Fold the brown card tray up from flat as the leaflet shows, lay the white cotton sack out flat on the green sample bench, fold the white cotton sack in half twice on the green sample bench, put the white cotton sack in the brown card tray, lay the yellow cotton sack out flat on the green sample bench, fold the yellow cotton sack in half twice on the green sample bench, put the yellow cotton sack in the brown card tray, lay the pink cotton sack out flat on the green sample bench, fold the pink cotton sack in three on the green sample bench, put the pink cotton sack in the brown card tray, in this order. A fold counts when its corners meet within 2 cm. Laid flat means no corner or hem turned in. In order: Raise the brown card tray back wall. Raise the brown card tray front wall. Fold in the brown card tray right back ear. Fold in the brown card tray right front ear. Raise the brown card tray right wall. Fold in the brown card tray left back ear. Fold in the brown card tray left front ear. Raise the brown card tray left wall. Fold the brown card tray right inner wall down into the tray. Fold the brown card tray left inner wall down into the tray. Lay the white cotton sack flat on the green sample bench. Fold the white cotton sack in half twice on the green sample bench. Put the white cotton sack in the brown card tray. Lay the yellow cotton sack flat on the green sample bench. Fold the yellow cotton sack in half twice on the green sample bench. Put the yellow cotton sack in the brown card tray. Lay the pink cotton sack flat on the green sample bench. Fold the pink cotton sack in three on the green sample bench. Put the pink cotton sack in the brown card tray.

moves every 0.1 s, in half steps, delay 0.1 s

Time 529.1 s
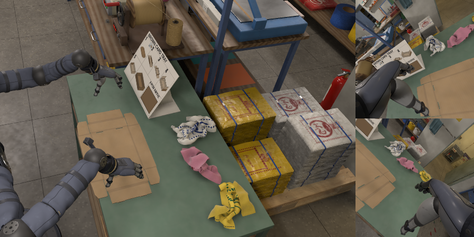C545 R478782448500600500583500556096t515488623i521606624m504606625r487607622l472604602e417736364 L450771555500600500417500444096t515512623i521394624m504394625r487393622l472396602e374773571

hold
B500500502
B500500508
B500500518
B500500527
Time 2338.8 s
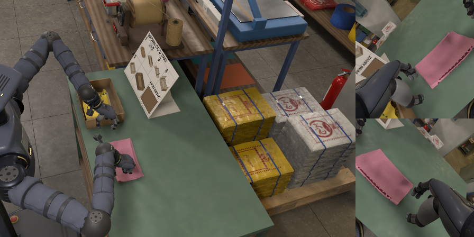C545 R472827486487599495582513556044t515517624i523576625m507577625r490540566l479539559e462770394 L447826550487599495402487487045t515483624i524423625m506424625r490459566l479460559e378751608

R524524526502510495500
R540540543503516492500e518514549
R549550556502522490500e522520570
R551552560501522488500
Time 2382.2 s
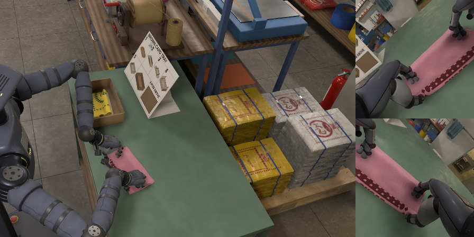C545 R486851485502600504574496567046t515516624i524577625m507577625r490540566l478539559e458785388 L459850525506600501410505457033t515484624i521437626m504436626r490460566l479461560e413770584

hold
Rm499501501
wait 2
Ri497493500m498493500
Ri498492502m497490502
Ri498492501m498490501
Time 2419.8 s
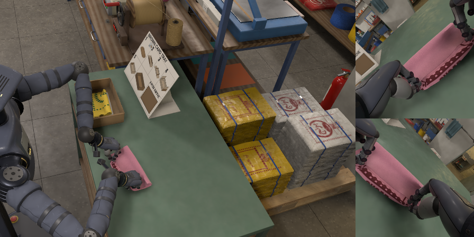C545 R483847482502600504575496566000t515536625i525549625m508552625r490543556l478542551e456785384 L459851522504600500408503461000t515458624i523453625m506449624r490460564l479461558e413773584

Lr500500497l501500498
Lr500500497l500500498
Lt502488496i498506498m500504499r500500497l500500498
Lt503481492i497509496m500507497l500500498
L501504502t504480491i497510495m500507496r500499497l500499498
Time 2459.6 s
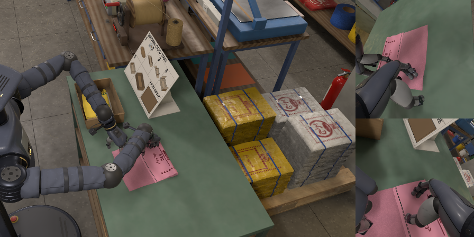C545 R498849538493598484540517590049t515515624i524578625m507580625r490540566l479539560e465783450 L459849533484598508414482547050t515486624i524421625m506421625r490460566l479461560e397771599

R508502503i500503500
R505502502
R503502501
hold
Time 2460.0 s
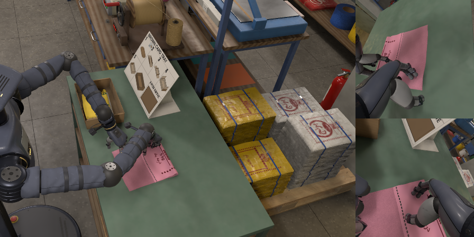C545 R499849539493598484540518590050t515515624i524579625m506579625r490540566l479539560e465783451 L459849533484598508414482547050t515486624i524421625m506421625r490460566l479461560e397771599

hold
R502492499t500497500i499506500m500503500 L500494500t500503500i500496500m500497500
R502478499 L500482500
R500450496 L501458502
R497428486502504499500i500499500e513456473 L502440504500496500500i499500500e495462503
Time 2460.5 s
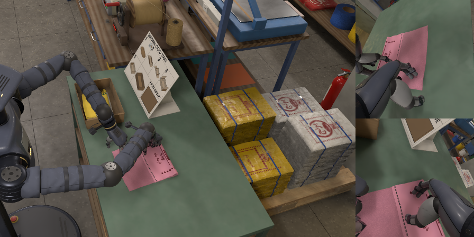C545 R500847538493598484540518590055t515513624i523584625m506582625r490540566l479539560e465782451 L459848533484598508414482547055t515488624i524418625m506419625r490460566l479461560e397771600

R491436455502512499500i501498500e519454441 L502444508499486498500i500501500
R486458424501518502500e519464410 L503460514499478498500
R484472407501522502500e514472396 L505470515497474499500
R483476401503524501500e508474393 L508472516497472499500
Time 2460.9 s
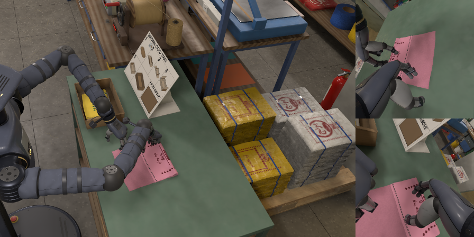C545 R498835529492599486547517587056t515512624i524583625m506582625r490540566l479539560e469774439 L460837535484599506410483539056t515489624i524418625m506418625r490460566l479461560e395764601

R480480400503526501500 L506474520499470498500
R480480400501526502500 L504474521499470498500
R480480398501526502500 L506474520499470498500
R481480397501526502500 L506474520499472498500
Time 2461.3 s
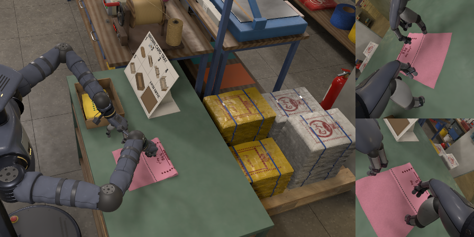C545 R494831511490599489560515578056t515512624i524583625m506582625r490540566l479539560e469769415 L461832538485599502404485521056t515489624i524418625m506418625r490460566l479461560e392762602

R482480399503524501500e472486405 L505476518497472499500
R482480404503524501500e466486407 L505478518497472499500
R484482421501520502500e469488430 L504480516500476500500
R489488443499514503500e476494454 L504484512500484500500
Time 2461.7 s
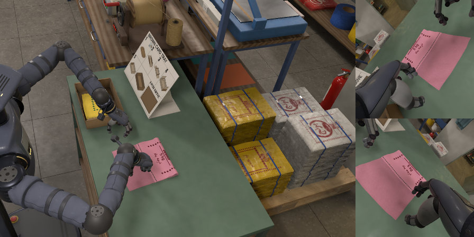C545 R489825487488599494576513564056t515512624i524583625m506582625r490540566l479539560e462766394 L462826543486599496401486497056t515489624i524418625m506418625r490460566l479461560e391759603

R494494471 L503492505500492500500
R499498494500502500500
hold
L498502501
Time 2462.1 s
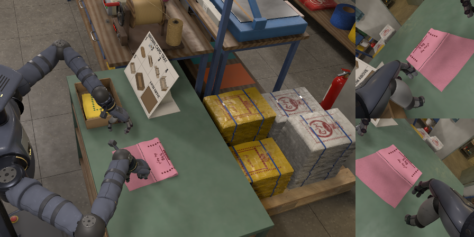C545 R488824479487599495580513559056t515512624i524583625m506582625r490540566l479539560e459766387 L463824544486599495402486489056t515489624i524418625m506418625r490460566l479461560e391759603

hold
hold
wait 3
R513512512501502497500t500491500i500508500m500508500 L515514499501494497500t500508500i500492500m500492500
R530528527502504495500t500484500i500516500m500516500 L533528499501488493500t500516500i500484500m500484500
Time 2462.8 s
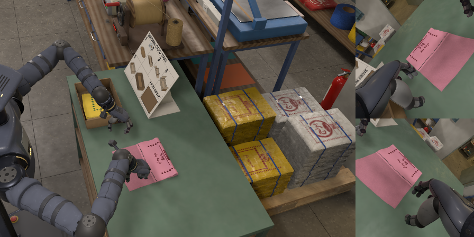C545 R488824479487599495580513559056t515511624i524583625m506582625r490540566l479539560e459766387 L463824544487599495402486489056t515489624i524418625m506418625r490460566l479461560e390759603

R547544543504506491500 L554544500503482489500e541518475
R559554555506508490500 L569554499504478487500
R564560559507510487500t500497500 L571558498503476485500
R559558555507510487500 L566556498503476485500
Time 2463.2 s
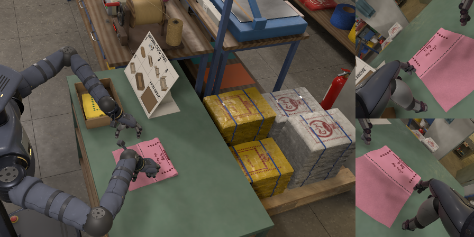C545 R499834489493600499583506555087t515496624i524598625m506598625r490540566l479539560e463770396 L476834544495600496403494475087t515504624i524402625m506402625r490460566l479461560e399763598

R541552540506506490500e513530547 L547552501503482489500
R523544524504504494500e506522530 L527544500504490494500
R509538509e502518513 L511538499
R503534501501500497500 L502534499501498497500
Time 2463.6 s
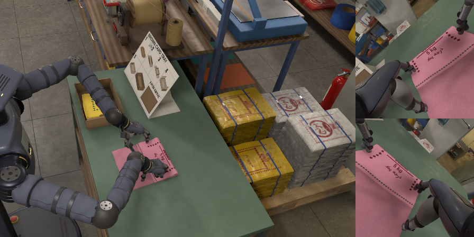C545 R507844497498600502586500552088t515495624i524598625m506598625r490540566l479539560e467777407 L485844544502600498406501465088t515505624i524402625m506402625r490460566l479461560e406771592

R500528500 L500528500
R500518500 L500520500
R498510501
hold
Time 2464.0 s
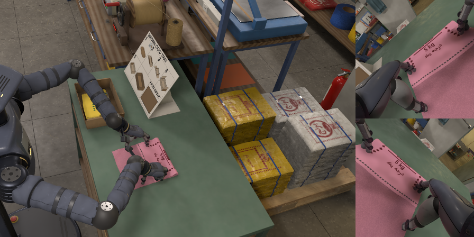C545 R508850497499600502586499552088t515495624i524598625m506598625r490540566l479539560e466780408 L485850544503600498407502464088t515505624i524402625m506402625r490460566l479461560e407775591

hold
L500500500
Rm501500500
R500504500 L500504500
R500508500 L500506500
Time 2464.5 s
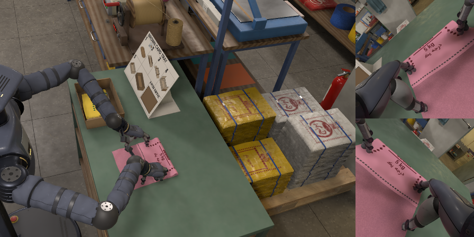C545 R507850497500600502586499552088t515495624i524598625m506598625r490540566l479539560e466780408 L485851544503600498407502464088t515505624i524402625m506402625r490460566l479461560e407775591

R500510500 L500506500
L500508500
R500510500m500500501
R500512500 L500510500t500500501m500500501
Rt500501500
